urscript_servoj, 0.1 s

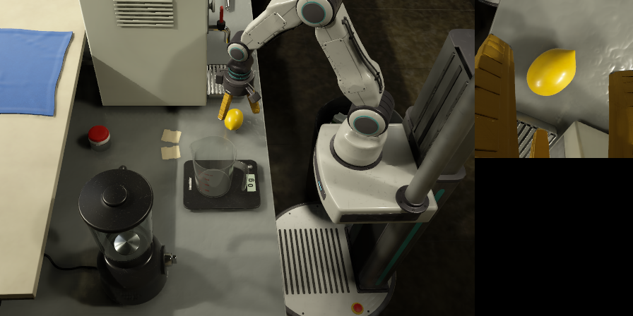R joints 26 30 116 34 19, 401 -164 93, 1 -1 -100, 71 71 0, 93. Torso joints 542. Camera 515 879 1223, -8 -60 -80, -100 5 6
servoj([0.4495, 0.5173, 2.0229, 0.5889, 0.3362])
rq_move(20)
set_torso([0.542])

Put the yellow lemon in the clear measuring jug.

servoj([0.4629, 0.5318, 1.9924, 0.6126, 0.3394])
rq_move(21)
